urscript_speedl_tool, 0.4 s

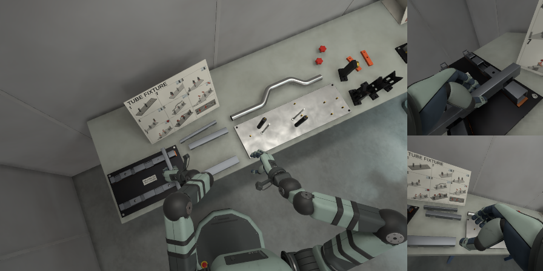R 187 957 141, -45 89 4, 6 -1 100, 47, tips 12 10 105, 18 69 105, 3 69 106, -11 69 102. L -173 1183 150, -14 89 44, 95 0 31, 15, tips 13 -23 105, 17 -51 105, 2 -50 105, -10 -49 102. Base. Camera 1258, -1 97 26, 100 1 0

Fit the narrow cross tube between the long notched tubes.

speedl(in_tool([0.000, 0.000, 0.000, 0.00, 0.00, 0.00]), a=5) # right
rq_move(107) # right
set_thumb([0.000, 0.000, 0.000]) # right
set_index([0.000, 0.000, 0.000]) # right
set_middle([0.000, 0.000, 0.000]) # right
set_ring([0.000, 0.000, 0.000]) # right
speedl(in_tool([-0.017, -0.001, 0.030, 0.00, 0.00, 0.00]), a=5) # left
rq_move(255) # left
set_thumb([0.000, 0.000, 0.000]) # left
set_index([0.000, 0.000, 0.000]) # left
set_middle([0.000, 0.000, 0.000]) # left
set_ring([0.000, 0.000, 0.000]) # left
set_base([0.000, 0.000, 0.000])
